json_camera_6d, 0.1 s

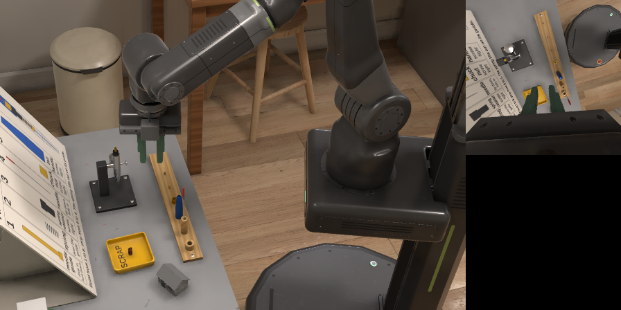R -155 1 1477, -5 73 69, 100 0 7, 20. Camera 1991, 5 -73 -69
{"arm": {"position": [-0.155, 0.001, 1.477], "rotation": [-0.054, -0.688, 0.723, 0.997, 0.000, 0.074], "gripper": 0.020}}

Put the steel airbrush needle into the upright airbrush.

{"arm": {"position": [-0.121, 0.021, 1.460], "rotation": [-0.448, -0.631, 0.633, 0.892, -0.275, 0.358], "gripper": 0.020}}
